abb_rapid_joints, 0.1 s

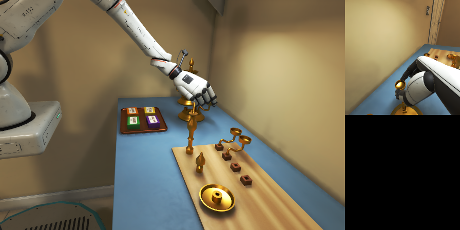R joints -17 39 96 -97 46 161, 822 84 102, 63 15 -76, 27 -96 4, 16, tips 23 42 176, 22 95 178, 9 64 89, -14 61 79, -31 60 72. Torso joints 505. Base. Camera 393 -678 392, 29 87 -39, 95 -30 5
MoveAbsJ [-17.2,39.1,95.8,-97.1,46.4,160.9], vmax, fine, tool0;
g_MoveTo 15.8;
Set_thumb [23.1,42.2,175.8];
Set_index [22.2,94.7,177.8];
Set_middle [9.1,64.1,89.2];
Set_ring [-14.0,61.1,79.3];
Set_little [-31.1,59.9,72.3];
Set_torso [505.0];
Set_base [0.0,0.0,0.0];

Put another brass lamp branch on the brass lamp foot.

MoveAbsJ [-17.3,39.1,95.8,-97.3,46.5,161.0], vmax, fine, tool0;
g_MoveTo 14.3;
Set_thumb [23.1,41.2,175.8];
Set_index [22.2,95.7,177.8];
Set_ring [-14.3,60.7,79.4];
Set_little [-30.2,59.1,72.4];
Set_base [0.0,0.1,0.0];
